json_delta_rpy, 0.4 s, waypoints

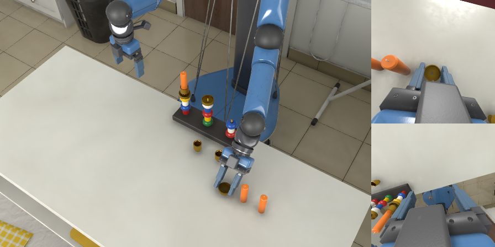R 638 2 206, 0 0 -100, 0 -100 0, 94. L 714 486 26, 70 9 -71, 13 -99 0, 42. Camera 1276 889 1217, -44 -44 -78, -67 74 -4

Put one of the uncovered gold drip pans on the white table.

{"right": {"position": {"x": -0.1, "y": -0.1, "z": 0.0}}, "left": {"position": {"x": 1.2, "y": -0.6, "z": -1.7}, "rotation": {"roll": -0.1, "pitch": 0.0, "yaw": 0.1}, "grip": 0.41}}
